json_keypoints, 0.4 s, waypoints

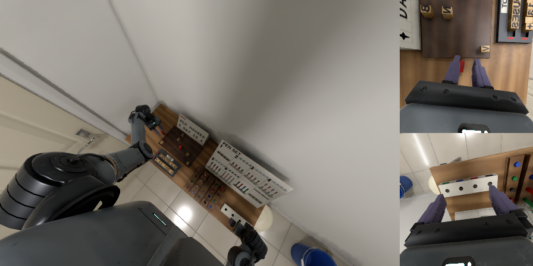R 160 -259 139, 0 0 -100, 0 100 0, 94. L 320 477 64, -7 -47 -88, -99 16 0, 29. Base. Head 37 69. Camera 205 34 970, 29 22 -93, 60 -80 0
{"right": {"points": [160.1, -259.0, 258.8, 160.2, -315.9, 138.7, 160.2, -201.9, 138.8]}, "left": {"points": [329.1, 533.4, 169.9, 296.3, 481.2, 64.1, 344.4, 473.5, 64.2]}, "base": [0.0, 0.0, 0.000], "head": [0.646, 1.201]}

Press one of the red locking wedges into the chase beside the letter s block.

{"right": {"points": [159.5, -259.3, 258.6, 159.5, -316.4, 138.6, 159.5, -202.4, 138.6]}, "left": {"points": [342.1, 549.2, 155.0, 308.5, 493.9, 51.1, 356.6, 485.9, 51.2]}, "base": [-0.1, -0.1, 0.000], "head": [0.645, 1.201]}
